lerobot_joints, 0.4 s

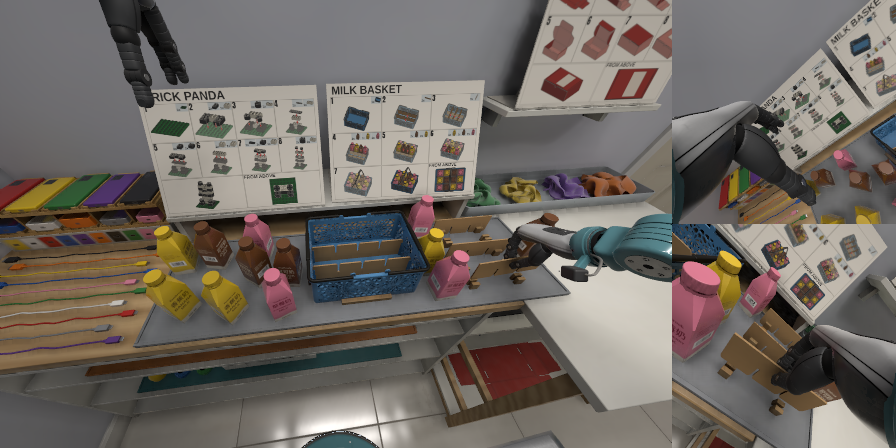R joints 80 107 -89 127 57 -37 41, 403 -462 100, 8 -1 -100, 100 -6 8, 0, tips 15 39 124, 22 51 126, 5 52 125. L joints 114 24 -51 86 65 -115 50, 543 148 442, 0 0 -100, -100 0 0, 96, tips 15 12 123, 21 -106 124, 4 -106 125. Torso joints 254. Camera 171 -15 512, 71 -13 -69, -18 -98 0
{"right_j1.pos": 80.3, "right_j2.pos": 106.9, "right_j3.pos": -88.7, "right_j4.pos": 126.8, "right_j5.pos": 56.8, "right_j6.pos": -36.9, "right_j7.pos": 41.0, "right_grip.pos": 0, "right_thumb_x.pos": 15.2, "right_thumb_y.pos": 39.5, "right_thumb_z.pos": 124.1, "right_index_x.pos": 21.6, "right_index_y.pos": 50.8, "right_index_z.pos": 125.6, "right_middle_x.pos": 4.9, "right_middle_y.pos": 52.3, "right_middle_z.pos": 124.5, "left_j1.pos": 114.0, "left_j2.pos": 23.8, "left_j3.pos": -51.5, "left_j4.pos": 86.3, "left_j5.pos": 64.8, "left_j6.pos": -115.3, "left_j7.pos": 49.5, "left_grip.pos": 100, "left_thumb_x.pos": 15.2, "left_thumb_y.pos": 12.0, "left_thumb_z.pos": 123.1, "left_index_x.pos": 21.2, "left_index_y.pos": -105.7, "left_index_z.pos": 124.2, "left_middle_x.pos": 4.1, "left_middle_y.pos": -106.2, "left_middle_z.pos": 125.3, "t1.pos": 253.7}

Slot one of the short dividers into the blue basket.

{"right_j1.pos": 83.3, "right_j2.pos": 109.4, "right_j3.pos": -72.8, "right_j4.pos": 127.9, "right_j5.pos": 76.0, "right_j6.pos": -50.2, "right_j7.pos": 29.8, "right_grip.pos": 0, "right_thumb_x.pos": 18.4, "right_thumb_y.pos": 66.9, "right_thumb_z.pos": 111.0, "right_index_x.pos": 18.7, "right_index_y.pos": 30.4, "right_index_z.pos": 115.5, "right_middle_x.pos": 4.9, "right_middle_y.pos": 44.4, "right_middle_z.pos": 120.4, "left_j1.pos": 114.0, "left_j2.pos": 23.8, "left_j3.pos": -51.4, "left_j4.pos": 86.2, "left_j5.pos": 64.8, "left_j6.pos": -115.3, "left_j7.pos": 49.5, "left_grip.pos": 100, "left_thumb_x.pos": 15.2, "left_thumb_y.pos": 12.0, "left_thumb_z.pos": 123.1, "left_index_x.pos": 21.2, "left_index_y.pos": -105.7, "left_index_z.pos": 124.2, "left_middle_x.pos": 4.1, "left_middle_y.pos": -106.2, "left_middle_z.pos": 125.3, "t1.pos": 253.5}
